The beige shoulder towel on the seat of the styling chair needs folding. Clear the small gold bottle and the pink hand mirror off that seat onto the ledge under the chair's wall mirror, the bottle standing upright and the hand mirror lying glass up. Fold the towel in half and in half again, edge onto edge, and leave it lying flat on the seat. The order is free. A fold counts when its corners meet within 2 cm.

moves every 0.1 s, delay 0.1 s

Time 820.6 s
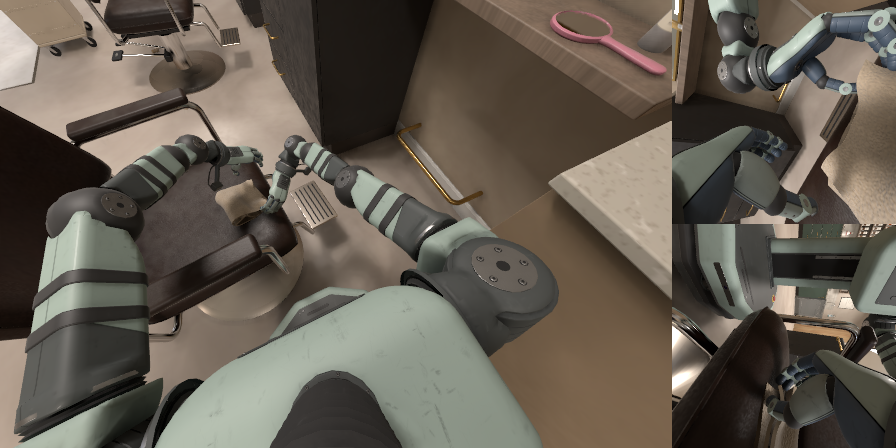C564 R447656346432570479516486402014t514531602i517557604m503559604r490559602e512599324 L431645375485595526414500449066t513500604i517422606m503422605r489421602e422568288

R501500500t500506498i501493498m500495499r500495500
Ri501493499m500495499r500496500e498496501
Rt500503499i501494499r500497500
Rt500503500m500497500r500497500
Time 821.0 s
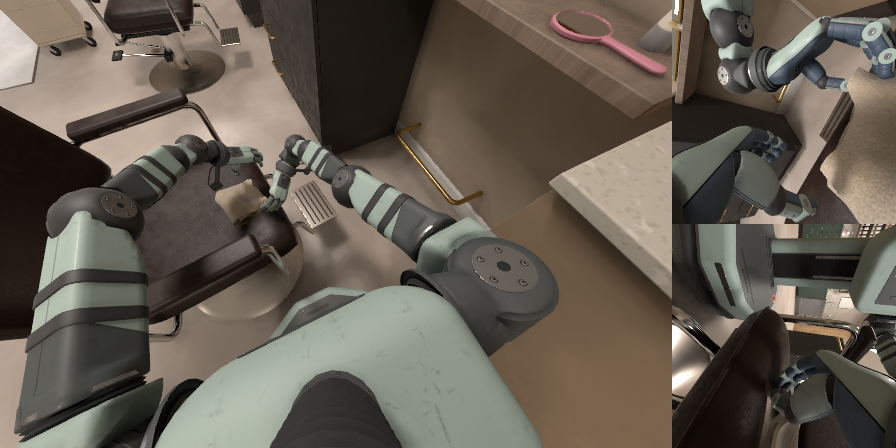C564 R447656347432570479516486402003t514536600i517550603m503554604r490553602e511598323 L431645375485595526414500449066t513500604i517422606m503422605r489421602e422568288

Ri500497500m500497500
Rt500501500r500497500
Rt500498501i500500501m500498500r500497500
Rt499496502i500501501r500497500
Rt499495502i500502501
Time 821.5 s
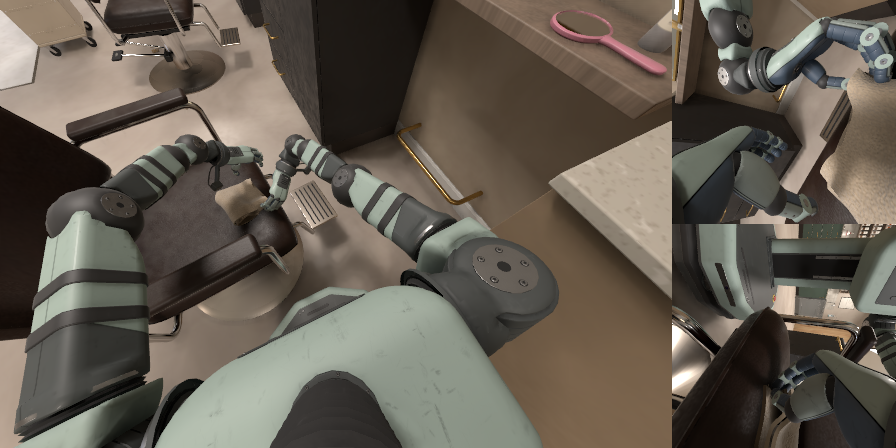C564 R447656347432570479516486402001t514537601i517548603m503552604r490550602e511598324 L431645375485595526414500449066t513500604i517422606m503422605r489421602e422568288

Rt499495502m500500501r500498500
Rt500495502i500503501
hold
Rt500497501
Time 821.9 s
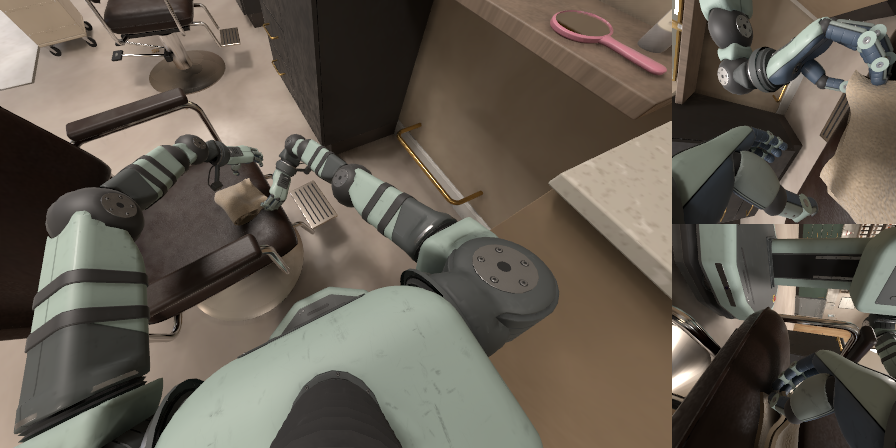C564 R448656347432570479516486402007t513531603i517548604m503552605r490548602e511598324 L431645375485595526414500449066t513500604i517422606m503422605r489421602e422568288

Rr500499500
R500500498502501500500t500498500i500503501r500501500e511492510 L502504497
R500499499504504500500t500495501i500506502m500503500r500505500e525481522 L505511495
R501497498505506501500t500492501i500507502m500505500r500509500 L507516495
R501497497506507501500i501507501r500509500e521479517 L505514497
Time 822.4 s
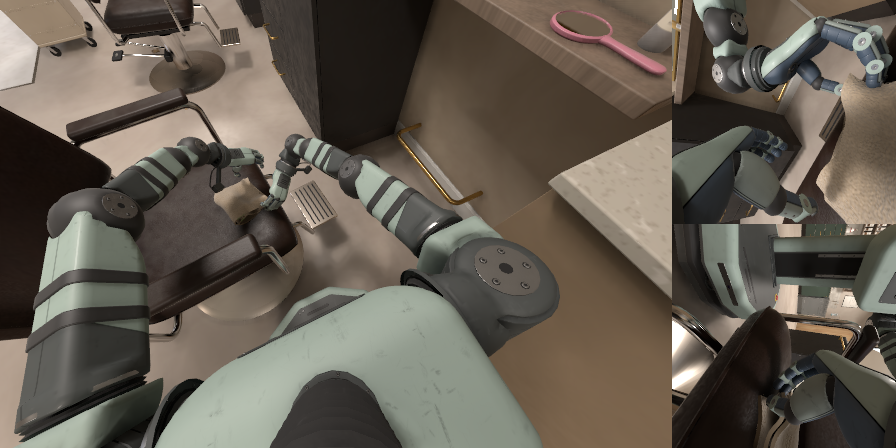C564 R448655347431571486511491401014t513526604i517551605m503554605r490552602e520590331 L433650373485595526414500449066t513500604i517422606m503422605r489421602e422570288

R501497497506507501500t500495500i501507501 L501509498
R501498497504506501500i501506500 L500507498
R501499498503504501500t500499500i500506501 L500507499
R501499498502502500500
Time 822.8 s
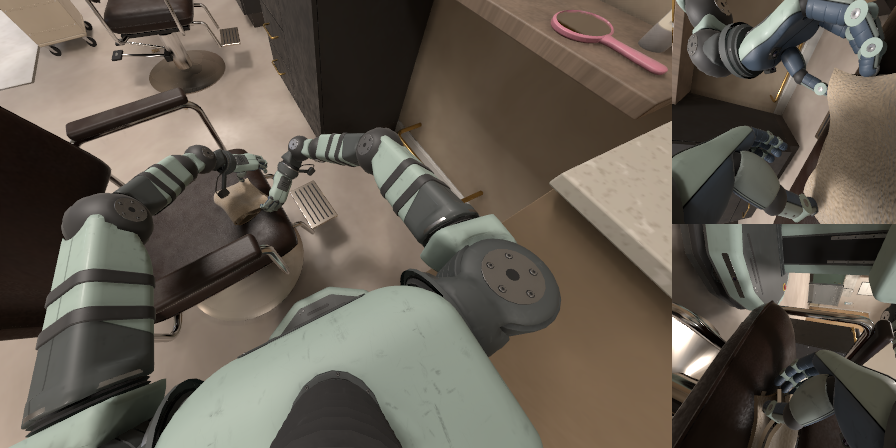C564 R448655347429571496503497400022t513522604i518557605m503557605r489558602e525582335 L433653373485595526414500449066t512500604i517422606m503422605r489421602e423573288

R500499499
R498500501 Lt500499501
R497500502
R497500503i501500500
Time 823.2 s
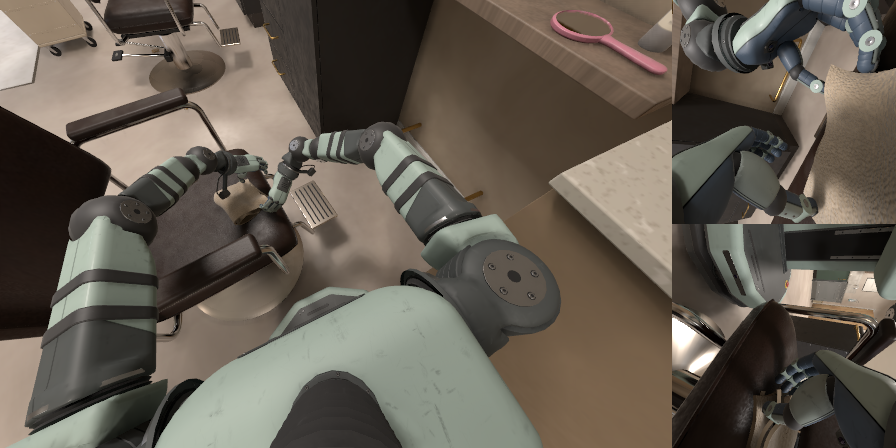C564 R447655348429571497502498400024t513522604i517560606m503557605r489558602e524583335 L433653373485595526414500449066t512501605i517422606m503422605r489421602e423573288

R497500503499500500500i501499500
R497501502495500500500i501498500
R499502500490500500500i500498500 Lt501499500
R500503500488500500500i500498500
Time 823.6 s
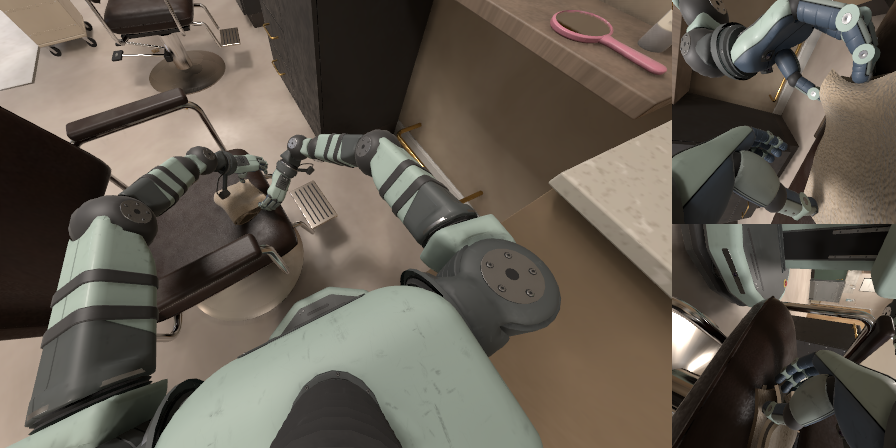C564 R446655349429570492502491400024t513521604i518559606m503557605r489558602e522590332 L433654373485595526414500449066t512500605i517422606m503422605r489421602e423573288

R501503499488500500500i500498500
R501502497492501500500 L500497499
L501494499
R501500498i500499500 L501489499
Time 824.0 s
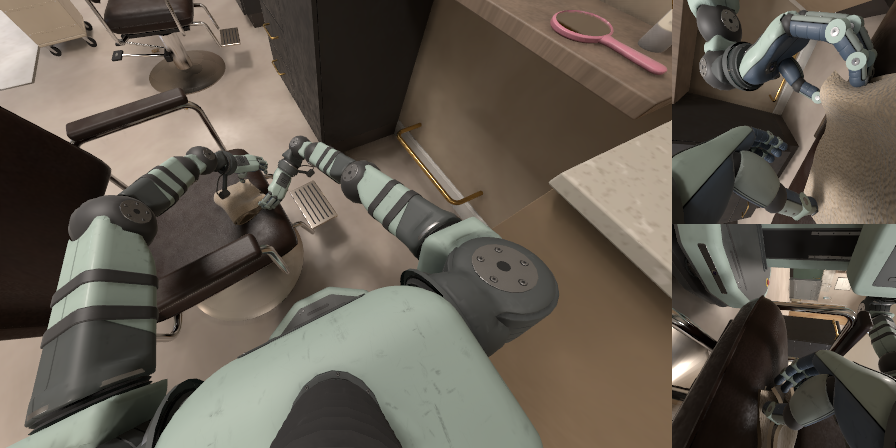C564 R446655349429569484502479402023t512521604i518557606m503557605r489558602e516598326 L433653373485595526414500449066t513500605i517422606m503422605r489421602e423572288

L501486499t500499500
Rt501500500 L500483499t500500499
Ri500499499 L500484499
L500490499t500501500
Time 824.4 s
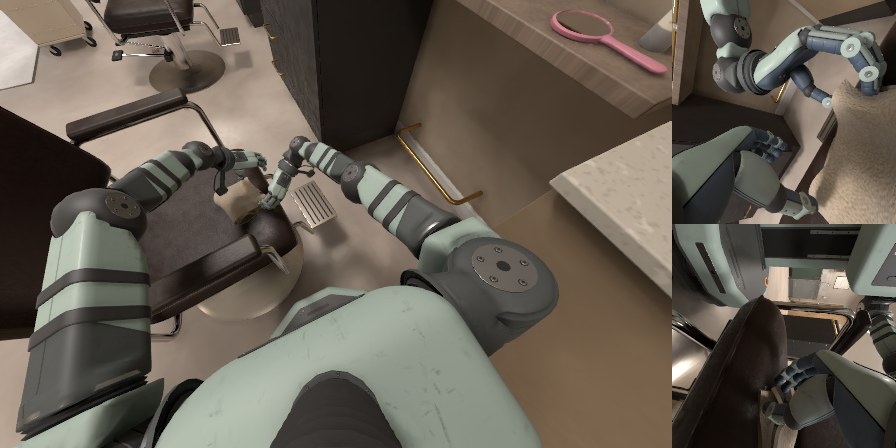C564 R446655349429569484502479402023t512522604i518557606m503557605r489558602e516598326 L433647373485595526414500449065t513499604i517422606m503422605r489421602e422567288

hold
Rt502500500
hold
L499499497499500500500
L493496490495499502500e496494498
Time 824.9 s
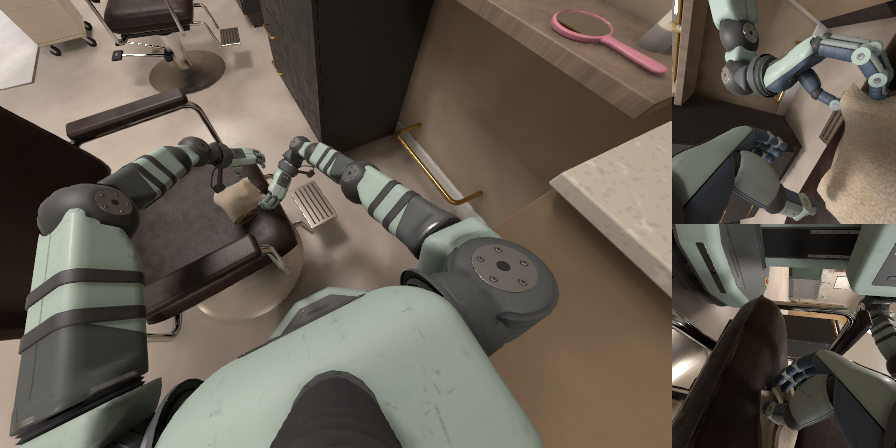C564 R446656349429569484502479402023t512522604i517557605m503557605r489558602e516598326 L433646373485596525414500449066t513500605i517422606m503422605r489421602e422566288

L488493484491498505500e497486498
Rt502499501i500499501 L486491481489498506500
L487492480488499507500
L487492481488499506500
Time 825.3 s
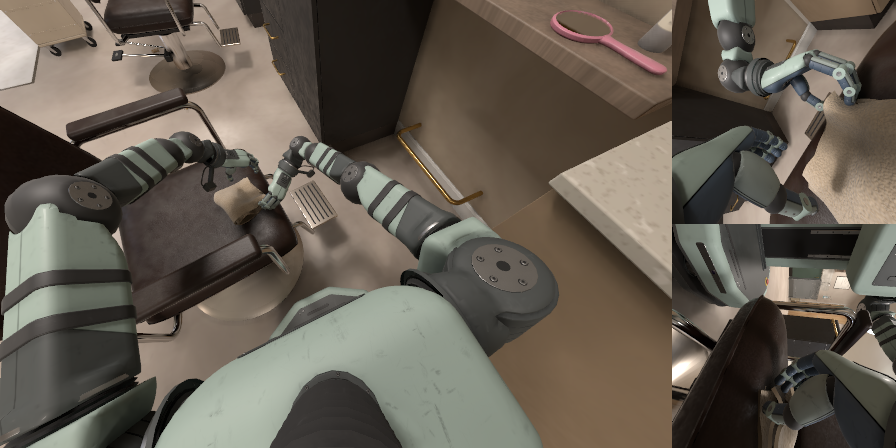C564 R446656349429569484502479402022t512522605i517556605m503557605r489558602e516598326 L427643365477597510416485448066t513500605i517422606m503422605r489421602e421558287

Ri501500500 L489493481489499506500
L497497481491499505500
L507499480492499504500
Rt502499500 L510501479492499504500
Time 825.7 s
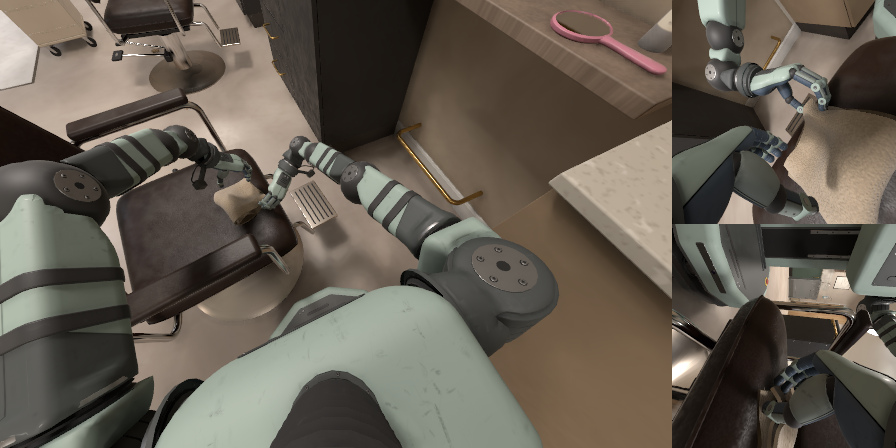C564 R446655349429569484502479402022t513522605i518557605m503557605r489558602e516598326 L425641357469595496419472449066t513500605i517422606m503422605r489421602e424552286

Ri500501500 L511502480492499505500
L511502480492499504500
L510502482493499504500
L506504489
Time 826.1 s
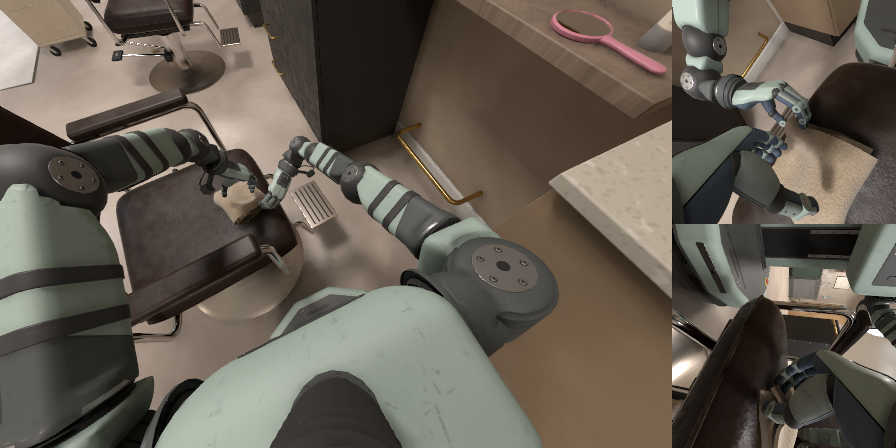C564 R446656349429569484502479402023t513522605i518557605m503557605r489558602e516599326 L429642348464592485422461452066t513500605i517422606m503422605r489421602e428547287

Rt501499499 L502506497
L499508500
L499507501
L499507501
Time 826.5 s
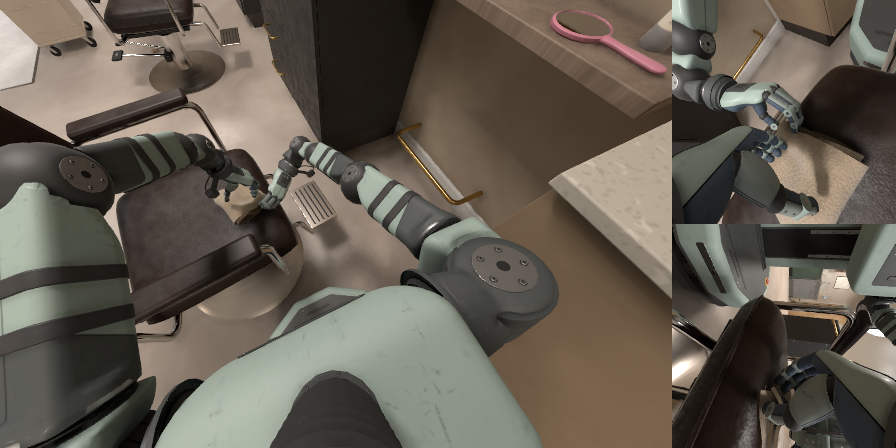C564 R446656349429569484502479402023t513521604i518557605m503557605r489558602e516599326 L429645348463591484422460452066t513500605i517422606m503422605r489421602e429549287

Rt501500500i500499500r500498500 L499507501
Rt501507499i500495499m500498499r500495500 L499507500
Rt501514497i500492498m500496499r500494500 L499507500499500500500i500500499
Rt501515496i500491497
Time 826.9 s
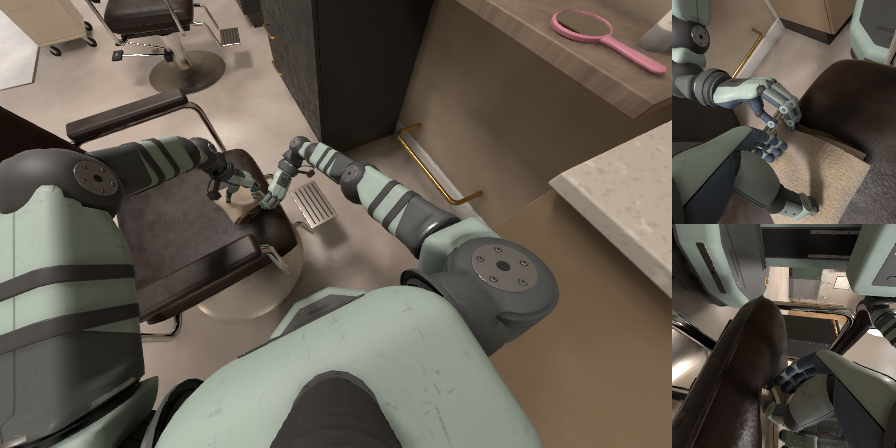C564 R446656349429569484502479402016t513526603i517554605m503556604r489554603e516599326 L429649348463591484422460452066t513500605i517422606m503422605r489421602e429552288

Rt501510497i500493498m500496499r500497500 L500502499500500500500
Rt500501500i500497500m500498500r500497500 Li501498500
Rt500495502i500501501 Li501497500
Rt500493503i500503502m500500501r500498500
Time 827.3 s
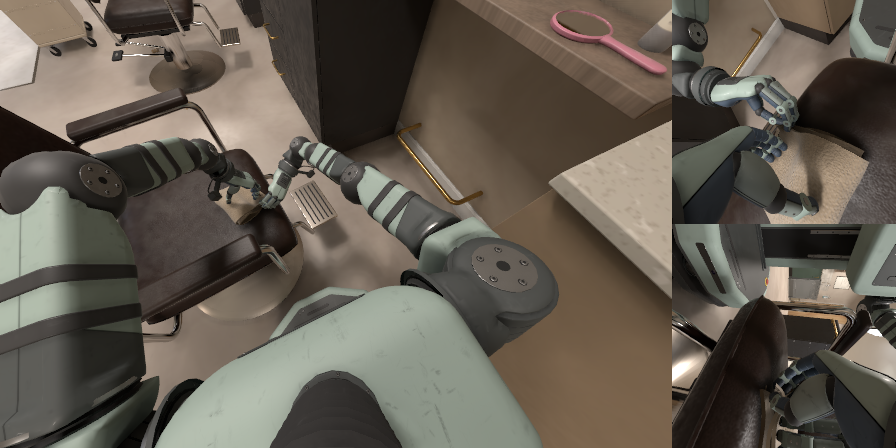C564 R446656349429569484502479402006t513532602i518549604m503553604r489550603e516599326 L429649348463592484422460452065t513500605i518423605m503422605r489421602e429552288

Rt500496502i500502501r500498500
Rm500499500r500498500 Li500497500
Rm500499500r500498500
Rt500499500i500501501
R501498494t500497500i500503501m500501500r500501500e500507498 Lm500499500
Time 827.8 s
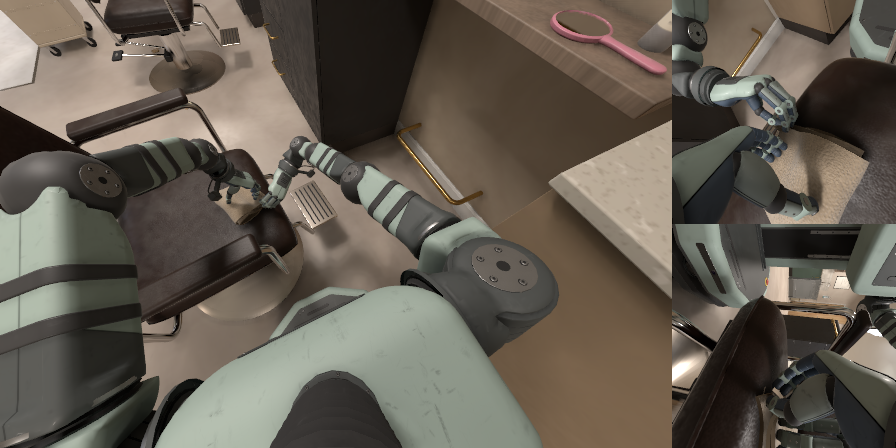C564 R446656349429569484502479402010t513528604i517549604m503552605r489548603e516599326 L429649348463592484422460452066t513500605i517422606m503422605r489421602e429552288

R502495490t500494501i500507501m500505501r500507500e506507500
R504494489m500504501r500508500 Li501497499
R504494492t500493500i500508500m500507500r500509499
R504496495503501498500t500497500i500503500m500502500
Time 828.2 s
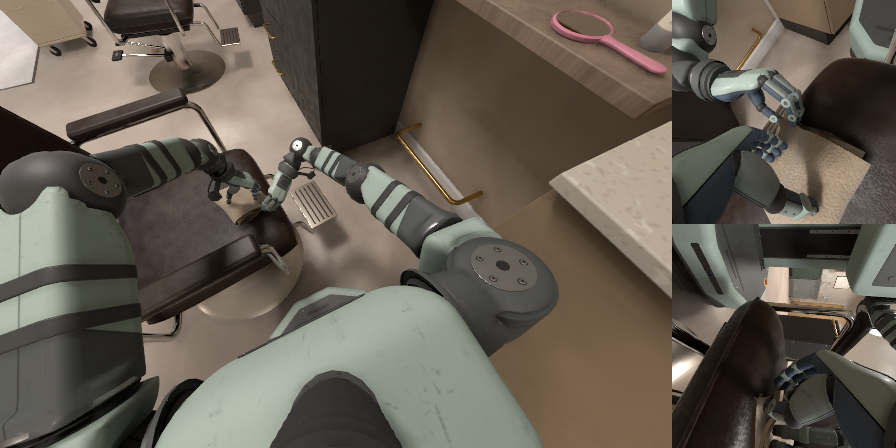C564 R447654345429569484502479402022t513522604i517557605m503557605r489555602e519599327 L429649348463592484422460452066t513500605i518421605m503421605r489421602e429552288

R507498497507505495500t500495500i500505500m500504500r500506500e508485510
R510496495506508494500t500498500i500502500m500501500r500503500e506476512 Li500498500
R512492492500509494500t500495500i500505500m500505500r500505500e503464513
R512490492497510493500t500498500i500502500m500503500r500503500e498456511
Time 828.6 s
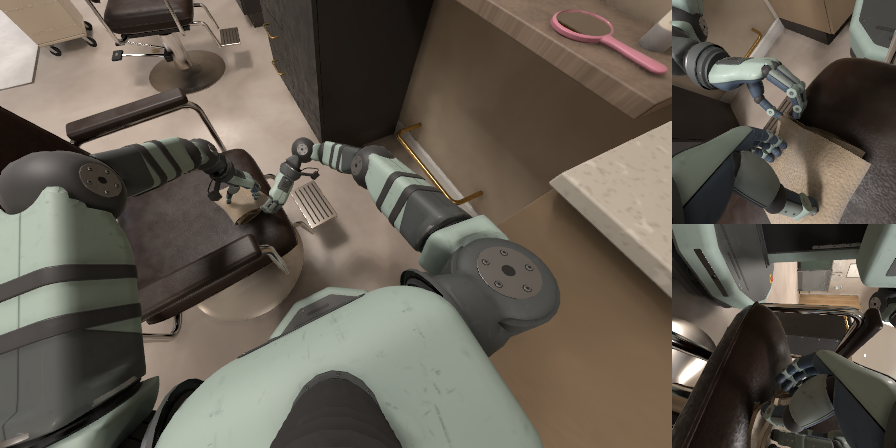C564 R451653344435575495491485402030t513518604i517561605m503560605r489561602e522588333 L429649348463592484422460452067t513500605i518421605m503421605r489421602e429552288

R511490493497511492500t500495500i500505500m500505500r500505500e497455508
R509490492497511493500t500498500i500502500m500502500r500502500e494459502
R507491488497511493500t500495500i500505500m500505500r500505500
R505492485497511492500t500498500i500502500m500502500r500502500 Li500499500
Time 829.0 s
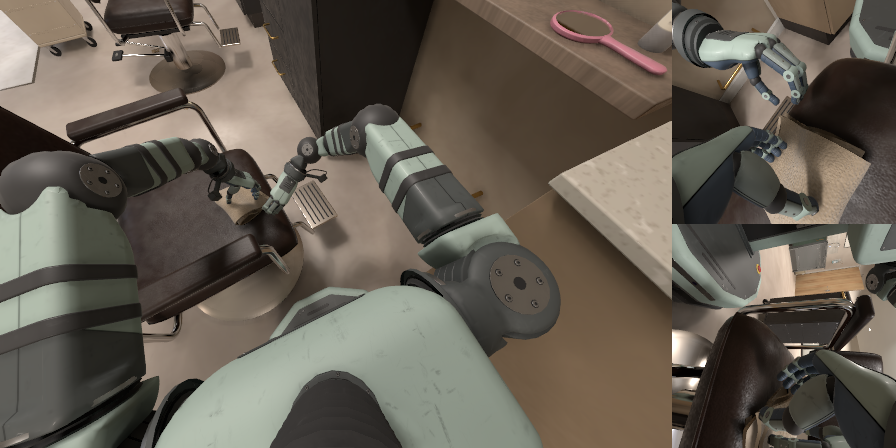C564 R455649340444583503470483406040t512513604i518566605m503566605r489566602e519568334 L429649348463592484422460452067t513500605i518421605m503421605r489421602e429552288

R504492485497510492500t500495500i500505500m500505500r500505500 Lm500501500
R504494488497508494500t500495500i500504500m500504500r500504500
R502497494
Li499499500
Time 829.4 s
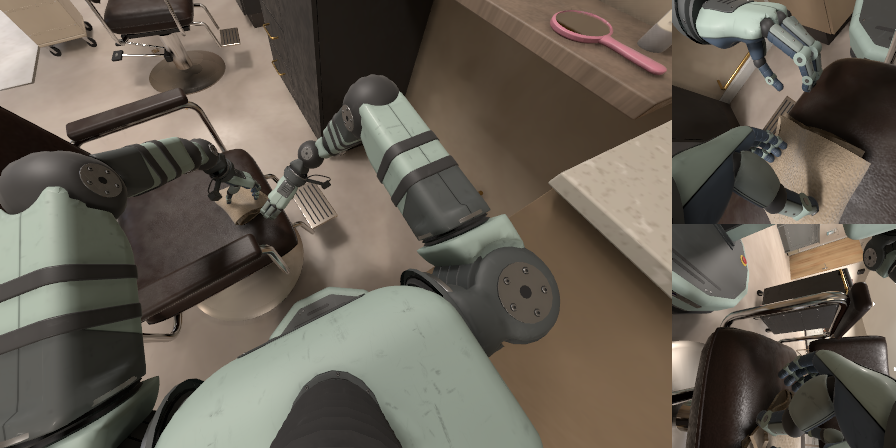C564 R457647337451587505460483410049t512509604i518570605m503570605r489570602e516558332 L429649348463592484422460452066t513500605i518421605m503421605r489421602e429552288

hold
hold
L500501500i500499500
L499502499
L497502497
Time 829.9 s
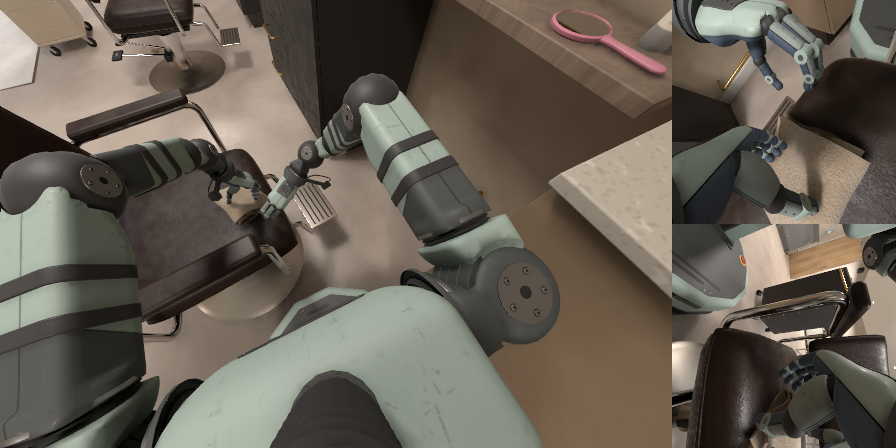C564 R457647337451587505461482410050t512508604i518570605m503570605r489571602e516558332 L429649348463592484422460452066t513500605i518421605m503422605r489421602e429552288

L493500495m501500501
L489500492
L486499491i500501500
L485499490m500501500
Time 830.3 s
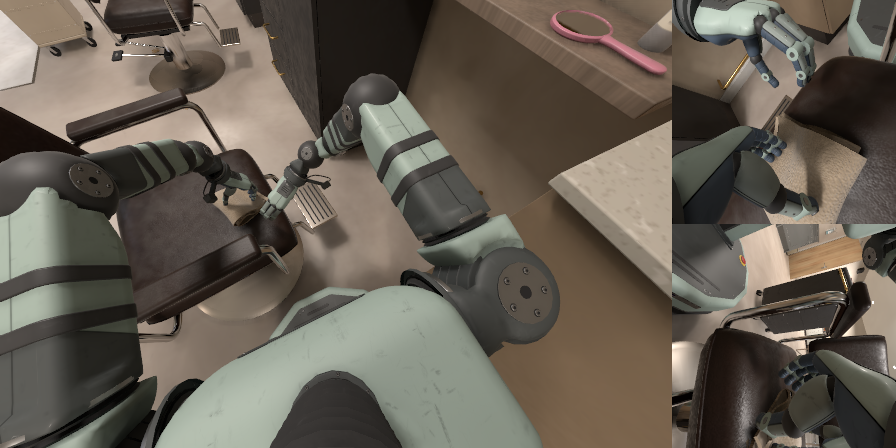C564 R457647337451587505461482410050t512508604i518570605m503570605r489571602e516558332 L425649346464592484422461452068t513500605i518419605m504421606r489421602e426551287

L485500490i500502501
L487500491
L489499492i500502501
L492498495i500503500
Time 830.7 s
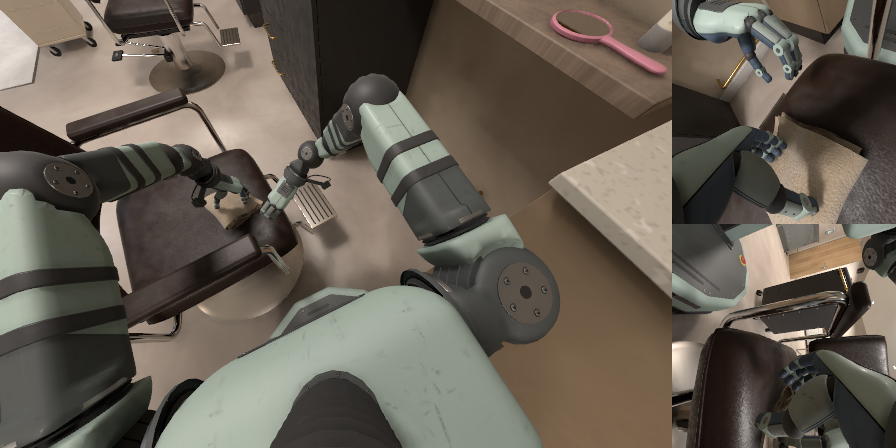C564 R457647337451587505461482410050t512508604i518570605m503570605r489571602e516558332 L420648343464592484422461452067t513500605i517420606m504421606r489421602e423549285

L497496497
L499494498
L499492499
L497486500
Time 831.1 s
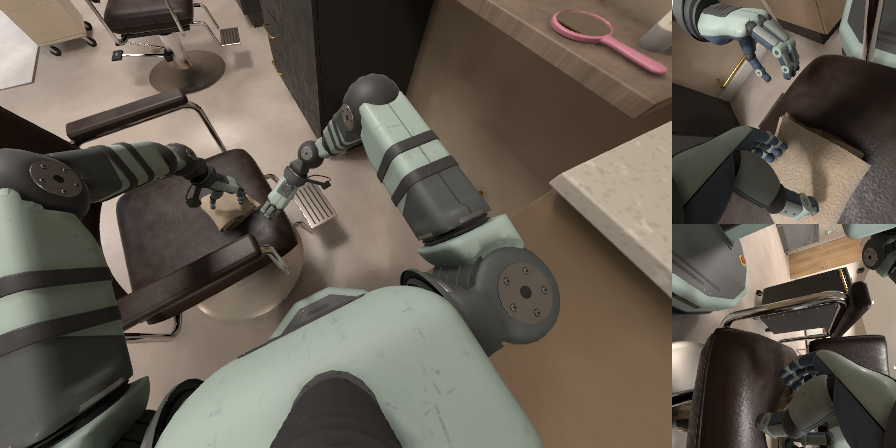C564 R457647337451587505461482410050t512508604i518570605m503570605r489571602e516558332 L419646342463592484422460452066t513500605i517423606m504422606r489421602e423547284

L495480501i500499500
L493477502
L493478502
L496487501
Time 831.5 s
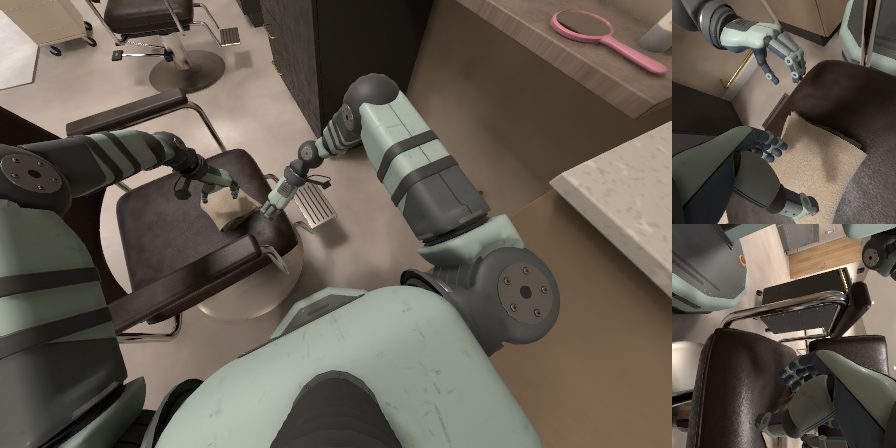C564 R457647337451587505461482410050t512508604i518570605m503570605r489571602e516558332 L417637343463591484422460452066t513500605i517422606m504422606r489421602e423542283

L499495500
hold
hold
R490502492503499505500m500501500r500501500 L494505510502501501500
R479504484505497509500t500499500i500501500 L487511521504503503500
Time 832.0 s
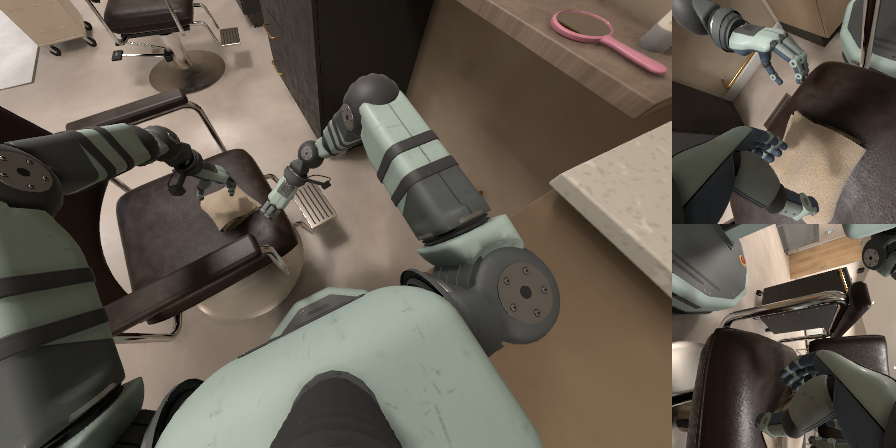C564 R456647337450586505461483410050t512508604i518570605m503570605r489571602e515559331 L416636344463591484422460452066t513500605i517422606m504422606r489421602e423544283

R473506481506496511500r500501500 L483514525505503503500
R474505483506496511500i500501500r500501500 L485513524506502503500
R480504487505498508500i500501500m500501500 L491511515
R485504492503499505500 L497510506
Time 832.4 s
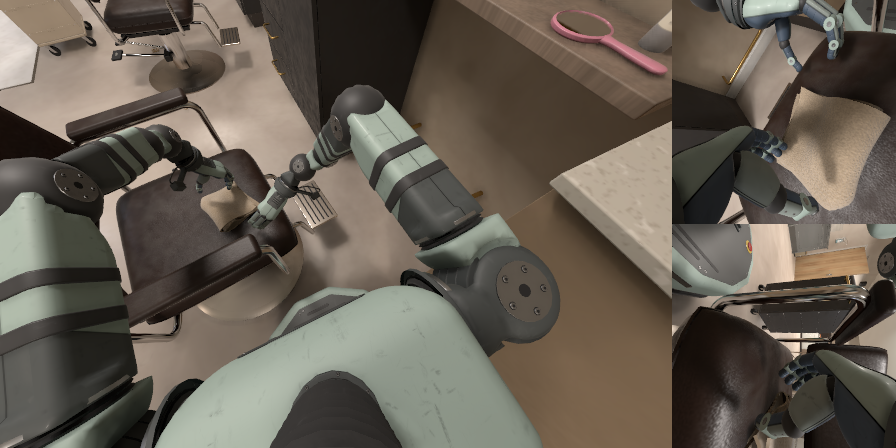C564 R445649329437577509468485406051t512507604i518571605m503571605r489572602e510562329 L410642354459591492422460452066t513500605i517422606m504422606r489421602e423556287

R488504494502499504500 L499509501
R489505496502499504500t500499500i500501500m500501500r500501500 L499509500
R488504496502499504500 L500510500
R489504495501499503500 L500509500
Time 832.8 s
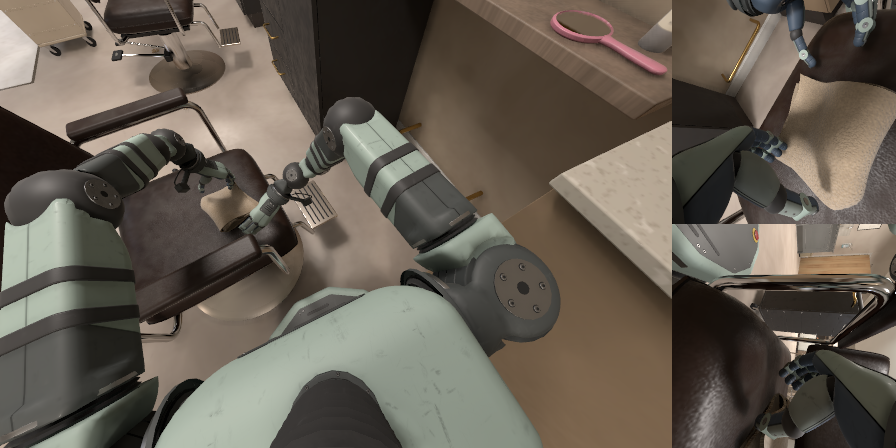C564 R439651328432573510470486406053t512507604i518572605m503572605r489572602e508567328 L409647356459591492422460452066t513500605i517422606m504422606r489421602e423560288

R493502497 L500505499500500501500
hold
hold
Li500499499
